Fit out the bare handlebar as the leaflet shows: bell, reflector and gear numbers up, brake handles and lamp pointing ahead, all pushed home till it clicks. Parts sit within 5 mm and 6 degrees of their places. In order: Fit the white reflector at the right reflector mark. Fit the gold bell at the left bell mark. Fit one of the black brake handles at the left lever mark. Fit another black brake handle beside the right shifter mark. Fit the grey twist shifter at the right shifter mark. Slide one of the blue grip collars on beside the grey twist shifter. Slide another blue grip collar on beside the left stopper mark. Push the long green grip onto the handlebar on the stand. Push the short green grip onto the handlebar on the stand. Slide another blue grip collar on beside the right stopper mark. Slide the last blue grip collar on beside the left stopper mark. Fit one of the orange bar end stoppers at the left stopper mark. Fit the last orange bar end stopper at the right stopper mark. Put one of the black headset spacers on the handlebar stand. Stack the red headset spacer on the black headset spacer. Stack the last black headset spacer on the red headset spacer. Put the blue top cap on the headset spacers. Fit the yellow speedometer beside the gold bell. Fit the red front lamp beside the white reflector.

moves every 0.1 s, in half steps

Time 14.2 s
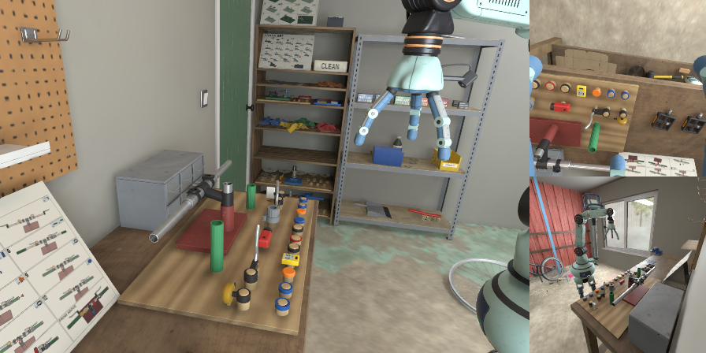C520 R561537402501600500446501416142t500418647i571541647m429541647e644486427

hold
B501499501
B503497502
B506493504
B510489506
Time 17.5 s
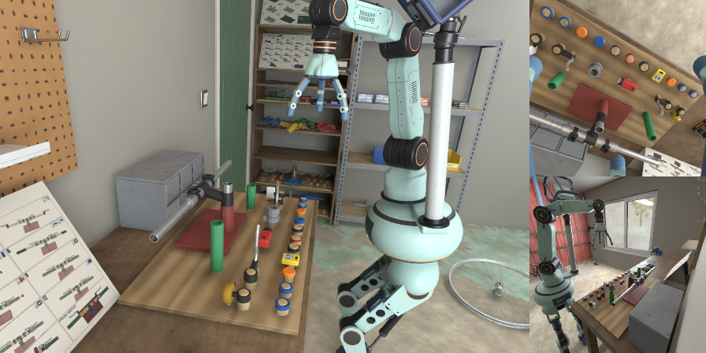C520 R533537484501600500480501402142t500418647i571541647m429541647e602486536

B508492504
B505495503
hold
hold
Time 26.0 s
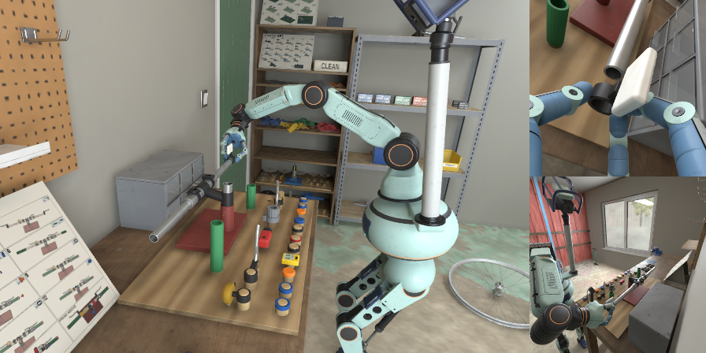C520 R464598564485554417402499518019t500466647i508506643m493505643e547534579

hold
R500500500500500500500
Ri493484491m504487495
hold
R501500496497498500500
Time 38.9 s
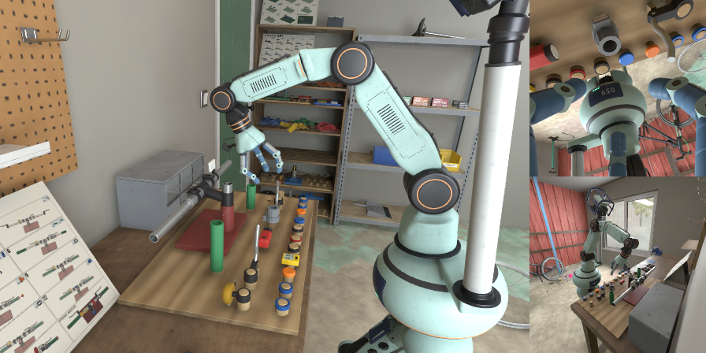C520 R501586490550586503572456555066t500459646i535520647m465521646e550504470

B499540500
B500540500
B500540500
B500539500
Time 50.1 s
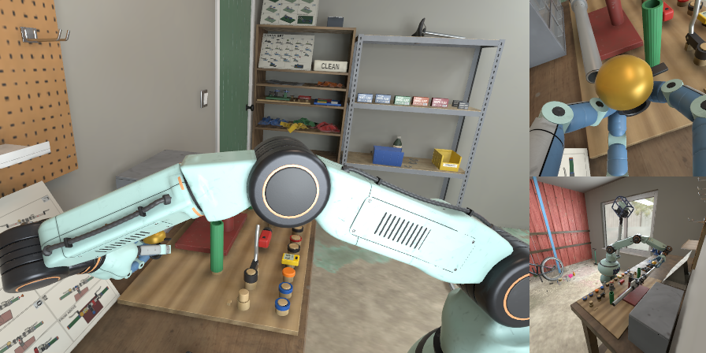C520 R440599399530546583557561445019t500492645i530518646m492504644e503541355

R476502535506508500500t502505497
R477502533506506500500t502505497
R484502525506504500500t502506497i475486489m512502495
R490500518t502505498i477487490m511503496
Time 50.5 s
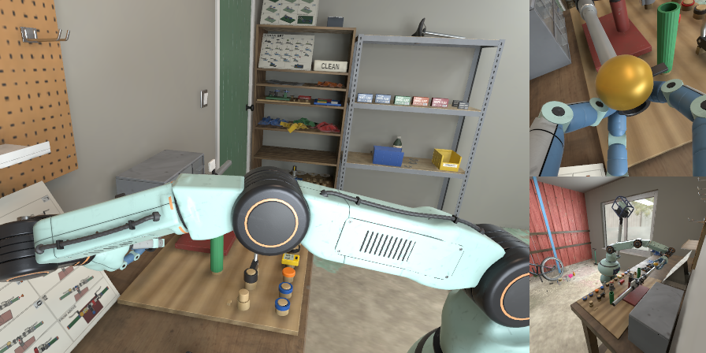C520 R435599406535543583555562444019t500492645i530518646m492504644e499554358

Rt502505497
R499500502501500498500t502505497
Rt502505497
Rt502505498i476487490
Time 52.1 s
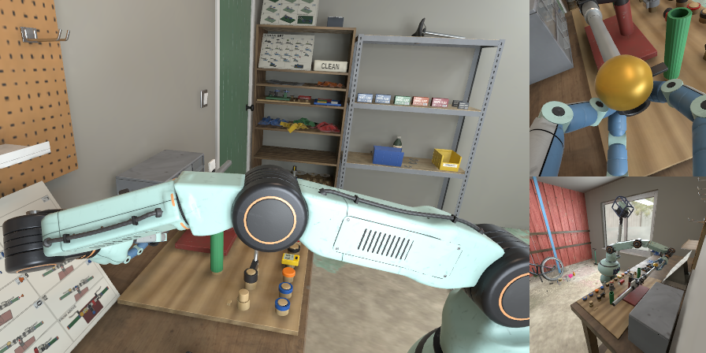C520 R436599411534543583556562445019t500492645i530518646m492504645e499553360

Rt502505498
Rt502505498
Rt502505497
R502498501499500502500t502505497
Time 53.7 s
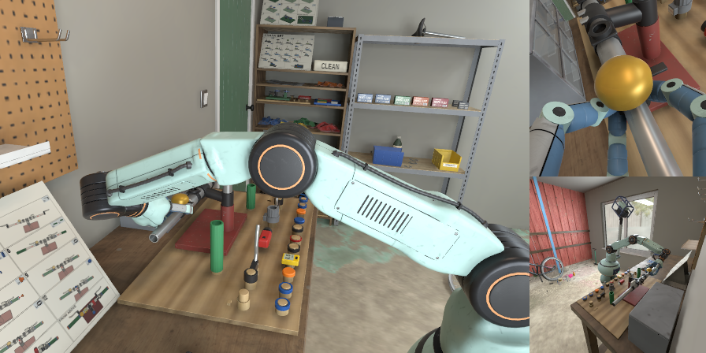C520 R442598447529549582549566443019t500492644i531517646m492504645e505540377

R510498550t502506496i477487490m514501493
R505498531t502508496i473485488m516500492
R501498514t502510495i470483485m519499490
Rt502509495i473484487
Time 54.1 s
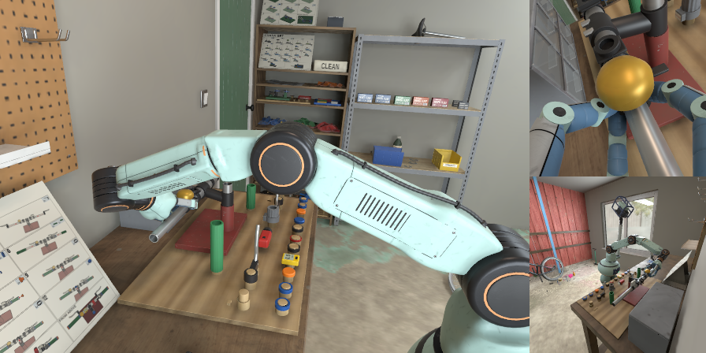C520 R443598452529549582549566443018t500493644i530518646m492504644e506540381

Rt502509495
Rt502508495m518500490
Rt502511493i464479479m522498487
R500500503t502514491i461477475m525496484
R502500507501500498500t502514491i463478477
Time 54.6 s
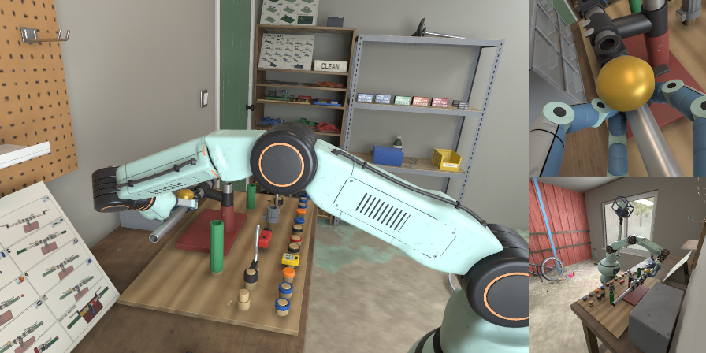C520 R443598453529549582549566443017t500494644i530518646m493504644e506540381

R502500510500500497500t502513492i465479480m525496484
R502500513t502513492i465478479
R504500514500500497500t502513492m525497484
R504500517t502512492
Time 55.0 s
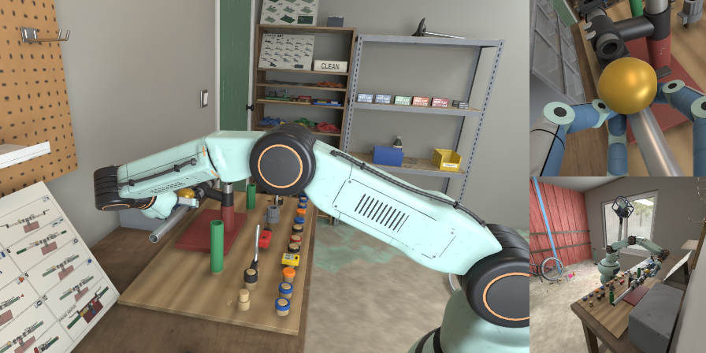C520 R444598454530549582550565443016t500494643i530519646m493504644e506541382

R506500521t502512493i466477479m525498485
R506502526t502511494
R508502528t502510495m525499485
R509502526t500515490i467477483m524486479
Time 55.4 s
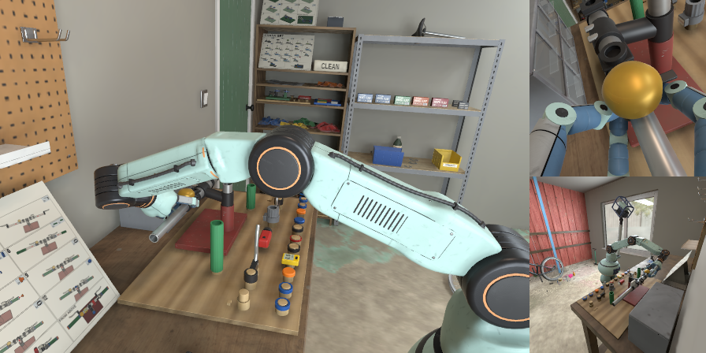C520 R443598456530549582550565443016t500497642i530521645m494505644e505542383

hold
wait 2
R509504521t500507495i481487494m512493491
R508504518t500500501i499500500m501500500
R505502512t500498500i502501500m498501500
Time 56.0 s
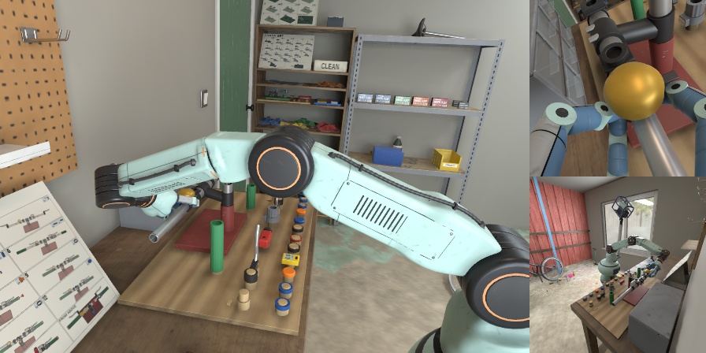C520 R443598456530549582551565443015t500498641i531522646m494503642e505542383

R503502505t500495501i503501500m496502501
R501502496t500480502i509503500m484510502
R499500489t500462503i521509500m472517502
Rt500465504i515506501m476514503
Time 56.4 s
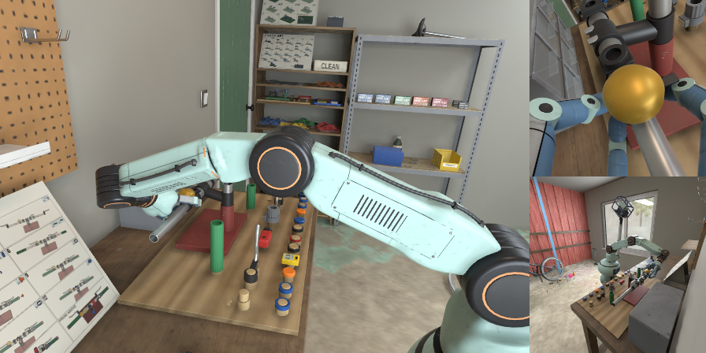C520 R444598456530549582550565443045t500478644i541526646m481511645e505542383

R497498495t500481502i507501500
R496494489t500496501i496496500m494504501
R493486478t500501501i493495500
R487470457496502505500i492495500
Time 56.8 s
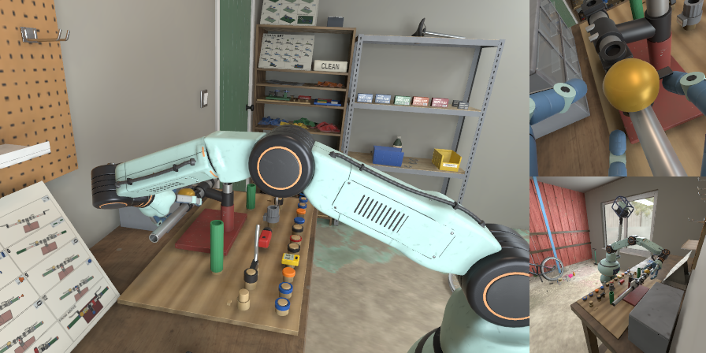C520 R443596453530549582551565443072t500460646i545526647m466520646e505541381

R487454439489508509500i491495500
R503442429477516517500i492495500
R521440426465526528500
R548454431460536534500
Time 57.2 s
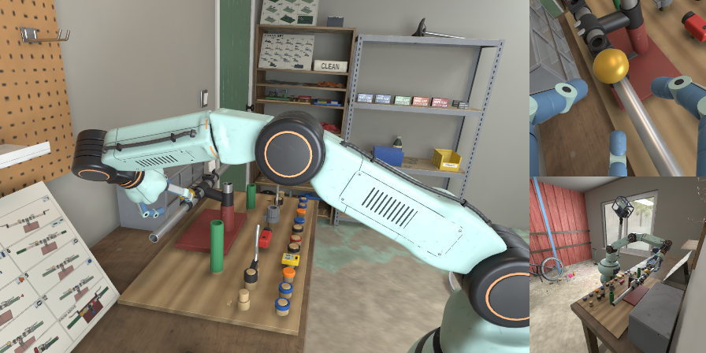C520 R443585438530565570534561428065t500460647i536521647m466520646e508533377

R570476436460544537500
R585498441462550536500
R594518449463554534500
R596536458466556534500
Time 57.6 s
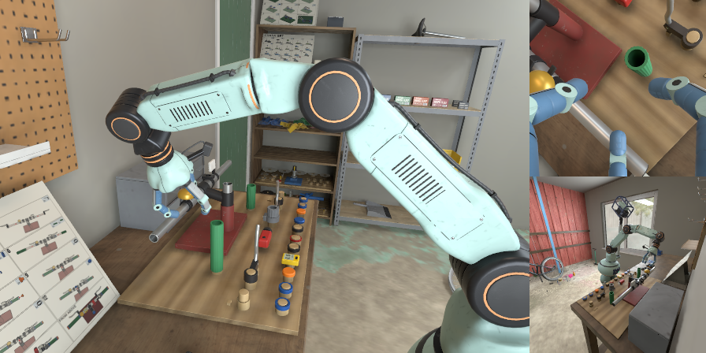C520 R457584425529585543497546411064t500460647i535520647m466520646e524512378

R595548466469558534500
R590560474472560529500
R587568482474562528500
R577574490478562526500
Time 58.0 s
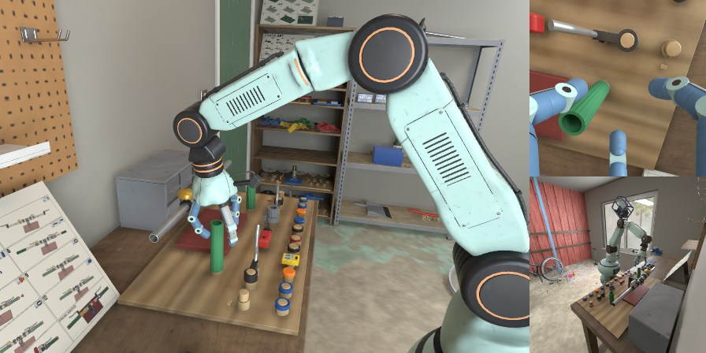C520 R479598417517598510445518419064t500460647i535520647m466520646e541499379

R568576498481560523500
R546562502486544517500
R526542504491530511500
R512522502
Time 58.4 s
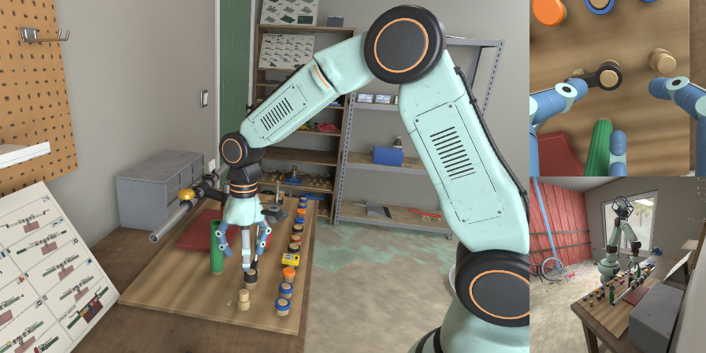C520 R490611416504600496418501442064t500460647i535520647m466520646e546496382

hold
R501500498500500500500
hold
R500502500
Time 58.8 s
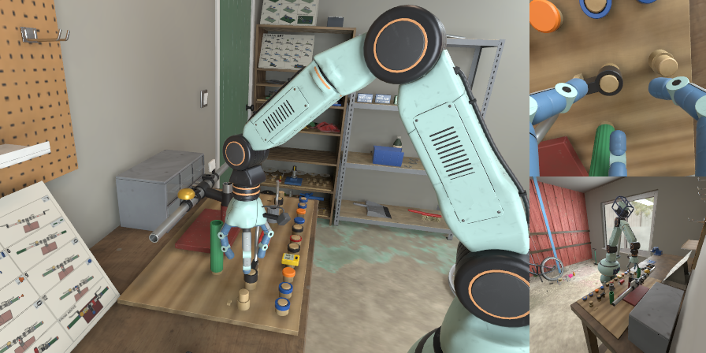C520 R490612416504600495417500444064t500460647i535520647m466520646e546496382

R500516500498500499500
R500530497498502499500
R501538496
R502540494
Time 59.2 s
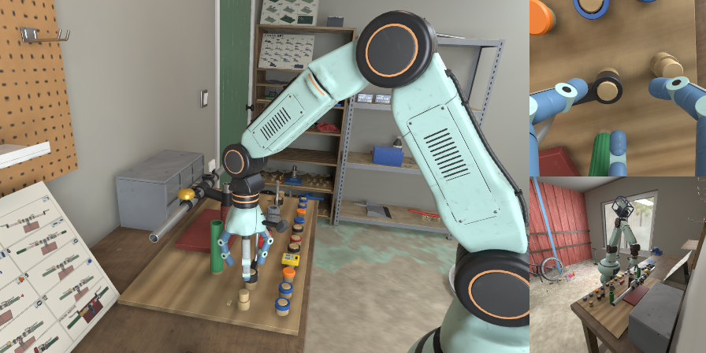C520 R490616416504600494417500444064t500460647i535520647m466520646e544498383

R500530497
R500516500
hold
hold
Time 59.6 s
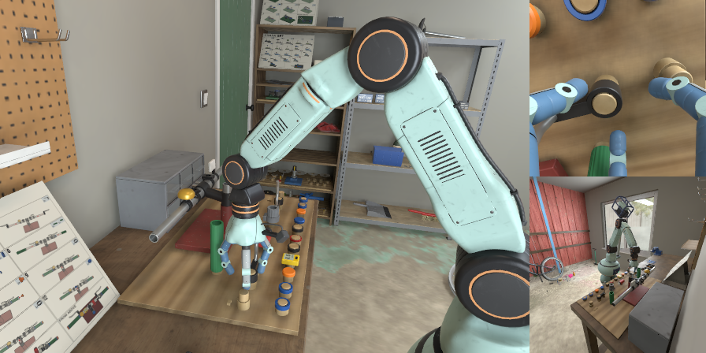C520 R490622415504600494417500444064t500460647i535520647m466520646e542500384

Rt500506500i495497500m505497500
Rt500512500i490494500m510494500
Rt500512500i489494500m510494500
Rt500500499i489494500m510494500
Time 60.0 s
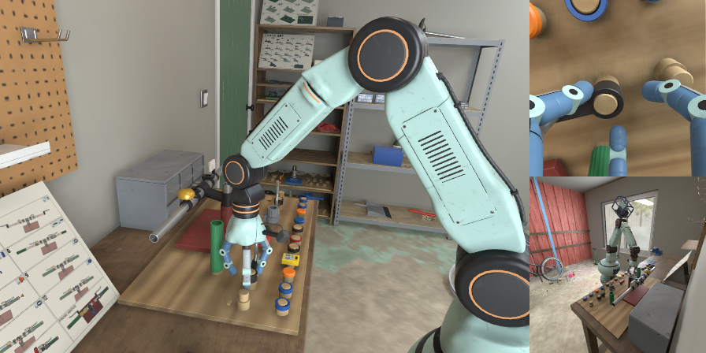C520 R491622415504600494417500444048t500466648i528516647m473516646e542500384

Rt500498499i489494500m510494500
Ri489494500m510494500
Ri489494500m510494500
Rt500501500i494497500m506497500
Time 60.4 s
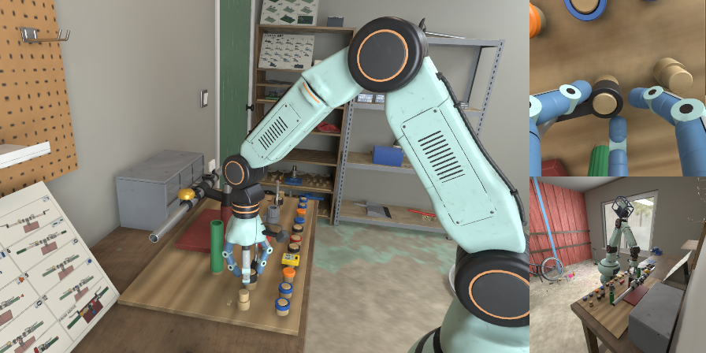C520 R490622415504600494417500444032t500464647i516509647m484509647e542500384

Rt500508498i494496496m506497496
Rt500518494i485491488m515492489
Rt500526490i476486480m523486481
Rt500527489i477486481m522486482
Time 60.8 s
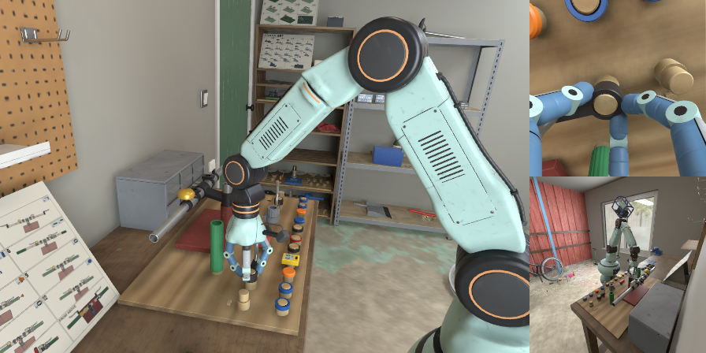C520 R491622415504600494417500444021t500467646i509506643m491507643e542500384

Rt500527489i479487483m520486484
Ri480486484
Ri481486484
hold
hold
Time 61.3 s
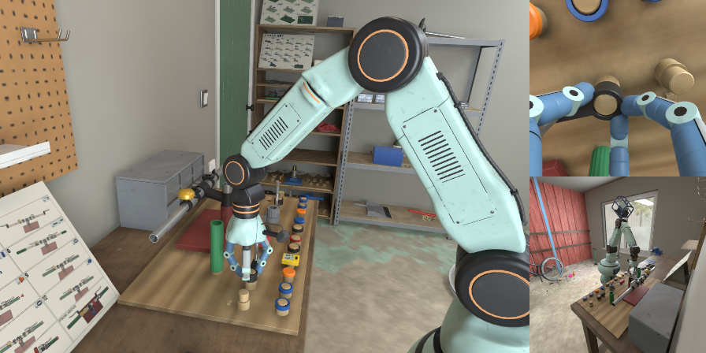C520 R491622415504600495417501444021t500467646i508507643m491507643e542500384

R498492499
R498484499
R497470497i482485485m519485484
R495460493501496498500
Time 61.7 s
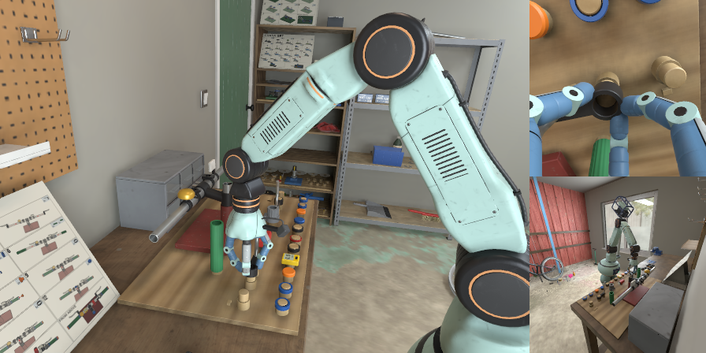C520 R491618415504600495417501444021t500467646i508507643m491507643e543499384

R486460483502484491500
R472464471506470481500
R460470458509454471500
R453474450511444462500
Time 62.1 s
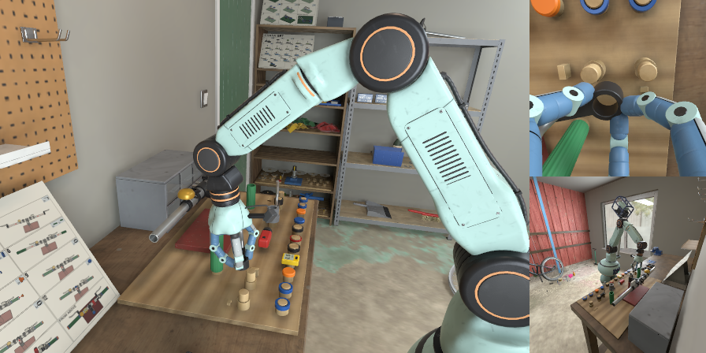C520 R484610408521598503437516424021t500467646i508507643m491507643e540500379

R448478447515440460500t500527488i483485486m518484485
R445482448518442460500
R444484449521444457500
R442486453525446458500
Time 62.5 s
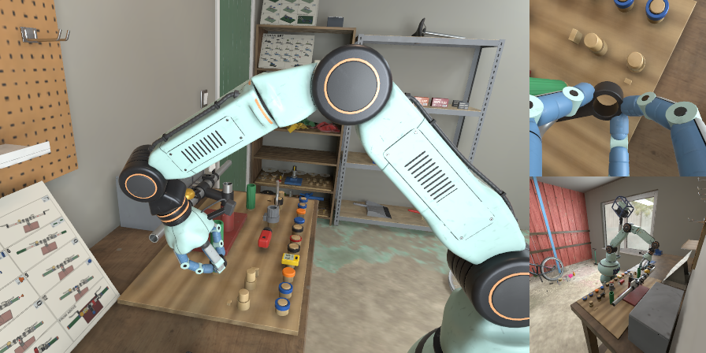C520 R474606399542587526477538410021t500467646i508507643m491507643e525510371

R437490460531446458500
R435492465534448458500
R432496471538452459500t500527488i484484486
R430500480544454461500
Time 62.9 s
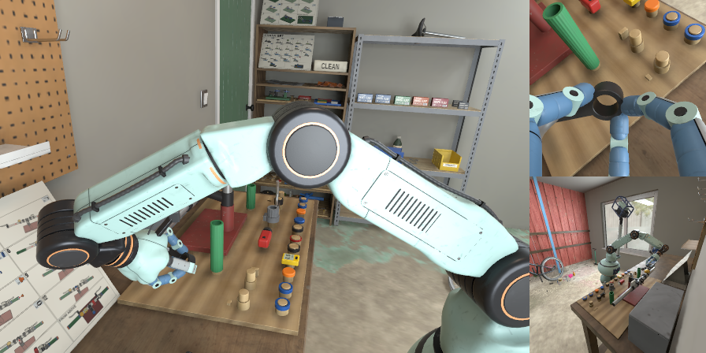C520 R460603393548561563527558423021t500467646i508507643m491507643e509528359

R430504493548456465500
R431506504553458466500
R436508514556464471500
R439510519556468477500
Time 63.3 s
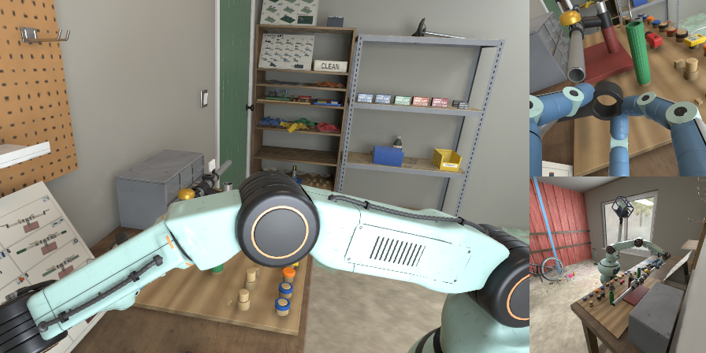C520 R443602394533516593563570466021t500467646i508507643m491507643e500551349

R453510518547474485500i485484487m517484486
R470508514533482492500
R487504510517490496500
hold
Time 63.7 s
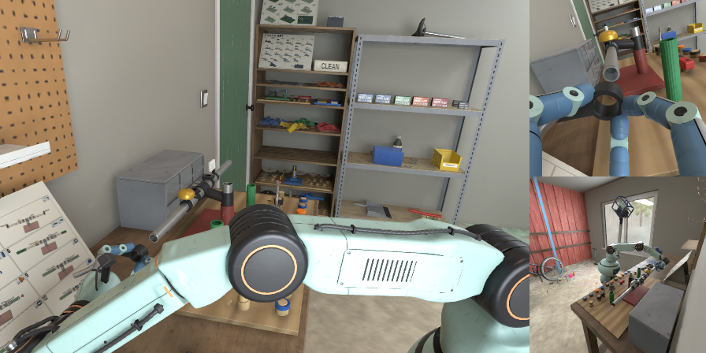C520 R437603396524495597570570486021t500468646i508507643m491507643e498563348

Rt500528487
hold
hold
R502498507
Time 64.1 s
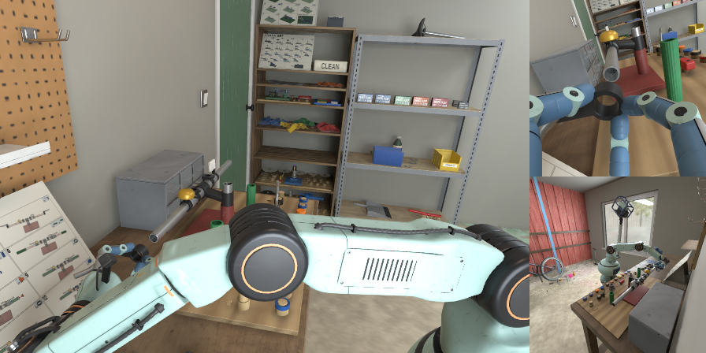C520 R437603397523495597570570487021t500468645i508507643m491507643e498563348

R507496516500498500500
R511492528500494500500i486483488m516483486
R514490533500492500500
R513492527
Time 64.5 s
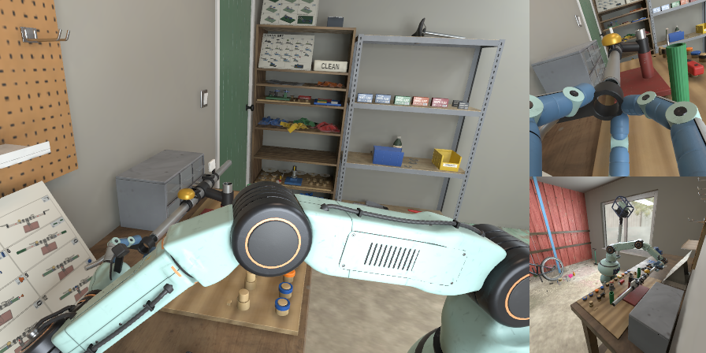C520 R440601403519495598571570490021t500468645i509507643m491507643e499556351

R508496518499498502500
R502498510
hold
hold
hold
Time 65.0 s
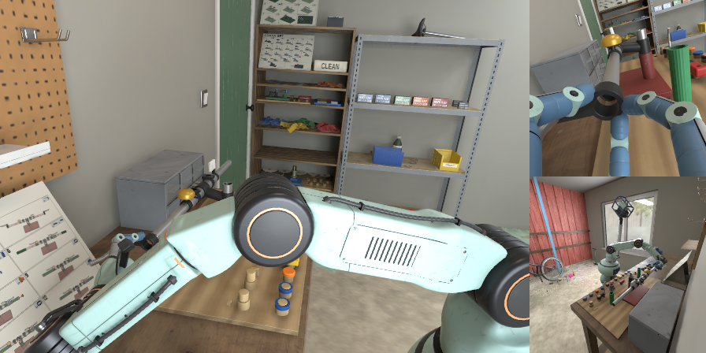C520 R440601404518495598570571490021t500468645i509507643m491507643e499553352

R502500501
hold
R502500504m515483487
R500500506503502500500
R501498508
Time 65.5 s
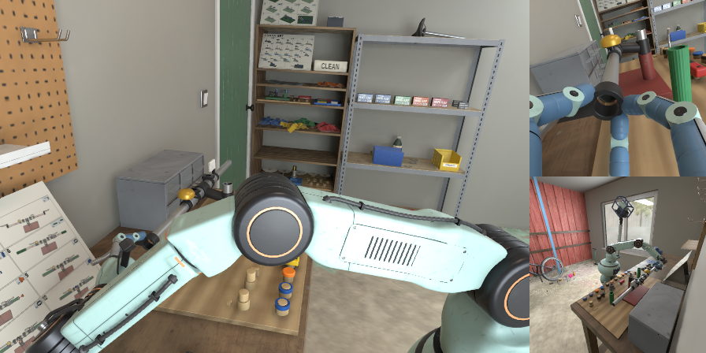C520 R441601405519495598570571490021t500468645i509507643m491507643e499554353

R502500510
R502500510
R501500508t500528487i487484488m515482487
R500500506
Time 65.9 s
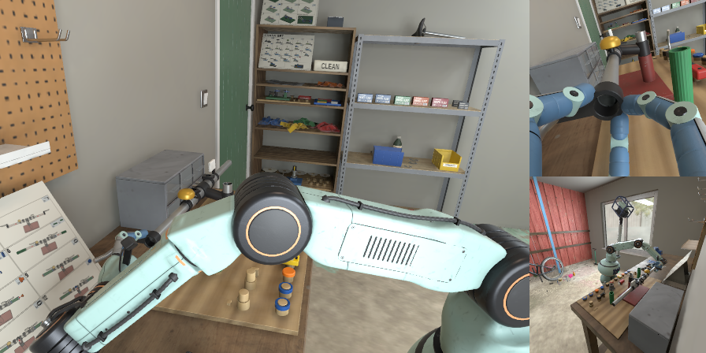C520 R441601407519494598570570490021t500468645i509507643m491507643e499553354

R502500504
R500500503
hold
hold
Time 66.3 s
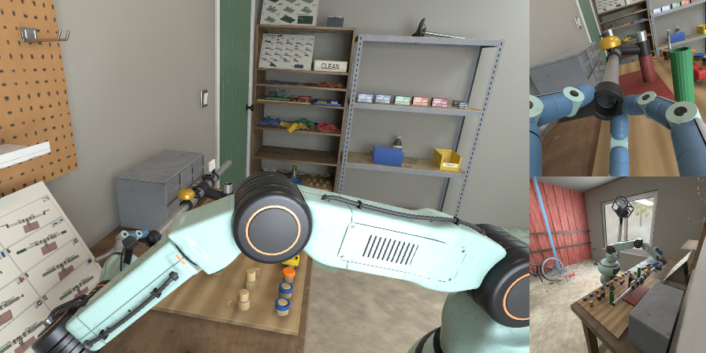C520 R441601408519494598570570490021t500468645i509507643m491507643e499553354

R501498508t500526488i490485491m512483489
R503498518497498500500t500522491i494487495m507486493
R505498525487494502500t500519492i498489496m504487495
R506498526479488503500t500517494i498490497m502488496
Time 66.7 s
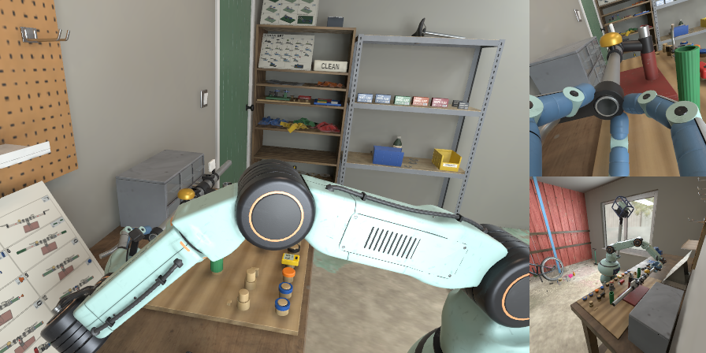C520 R442601411517498599570571489022t500468645i510507644m490508644e500549356

R507496522471482504500t500515495i498491497m501489497
R506494518464478506500t500514495i498492497m501490497
R506494518462476507500t500513496m501491497
R506496521462476507500t500512496i499493498
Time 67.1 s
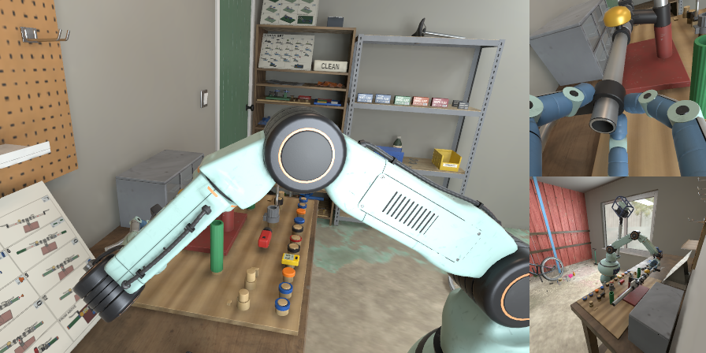C520 R443601416501522597569570483023t500468645i511507644m488507645e508530359

R506496521462476504500m503492496
R506496521465478504500i498494498
R506496521472484505500i496493497m502498499
R505498522482490503500t500511497i495493497
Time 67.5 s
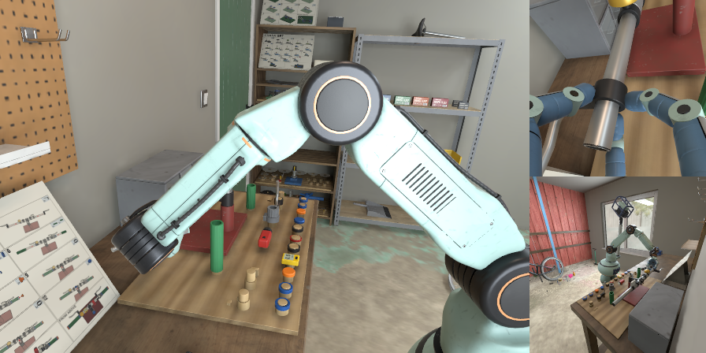C520 R444600420484546587570568477024t500468645i513508645m487504644e519515364

R503500518496498499500
R501502511506504500500m504499498
R500502506506504500500
hold
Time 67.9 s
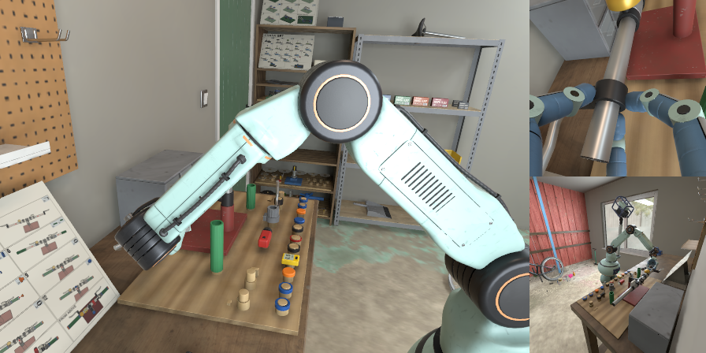C520 R444600421485545588570568477024t500469645i513508645m488505644e519515365

hold
hold
R501502508500504503500t500513495i493490494m506497497
R503502518500504506500t500519493i485485489m514493492
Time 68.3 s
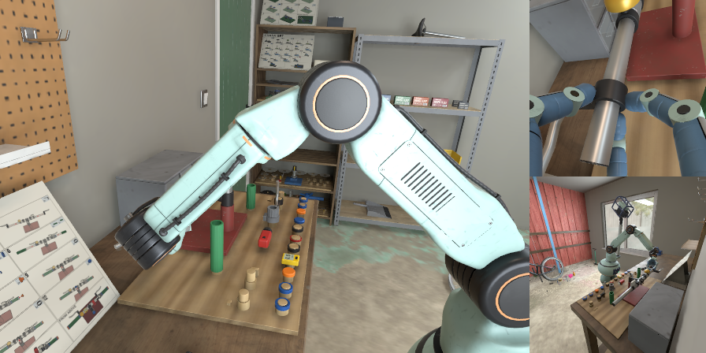C520 R444600422486545588569568476023t500469645i513508645m488506643e519515365

R504502532499504510500t500520492i483485488m515492491
R505500546499506510500t500522491i481484487m516491491
R509500557499506507500i480483486
R512500566
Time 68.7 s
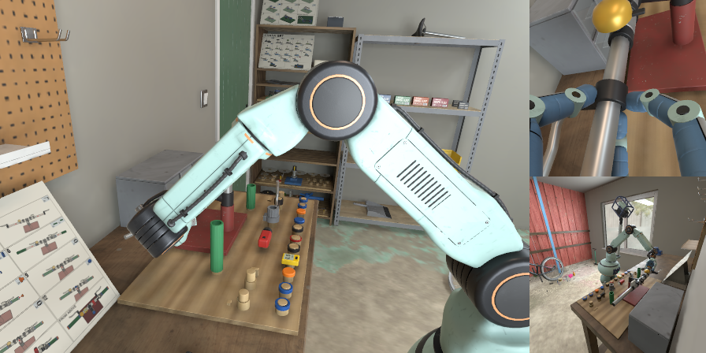C520 R446600433486544589564572474022t500470645i513508645m490506644e520515369

R512500569500500503500
R511500564i480483485m516491490
R508500549
R505500531
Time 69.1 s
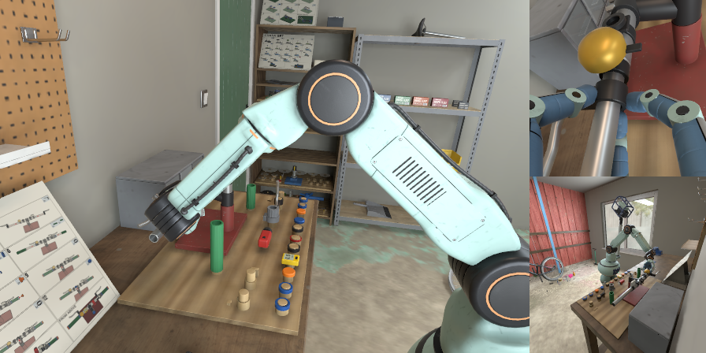C520 R448600444486544589563573474022t500470645i512509645m490506644e521515375

R503500515
Rt500520492i480482484m517492489
hold
hold
R500502506
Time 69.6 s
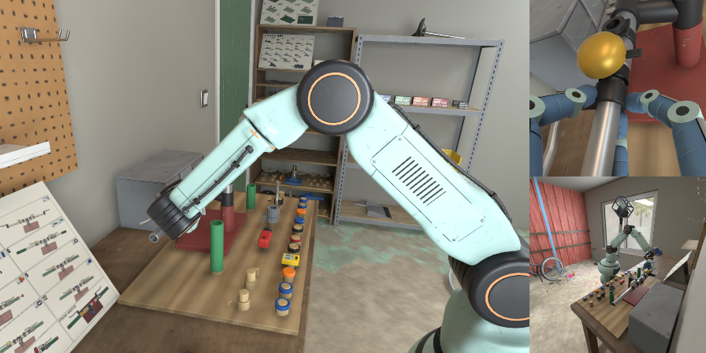C520 R448600445485544589563573474022t500470645i512509645m490507644e521515376

R501500508500500497500
R502500513498500496500
R503500518m518493489
R505502522
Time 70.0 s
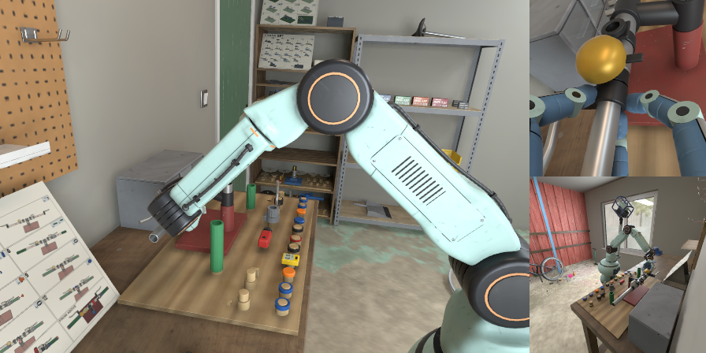C520 R448600446486545588564572474022t500470645i511509645m489507644e521515376

R506500521i482482486m518494489
R507502522501502498500i481481485
R506502524t500519493i480485485m519488486
hold
hold
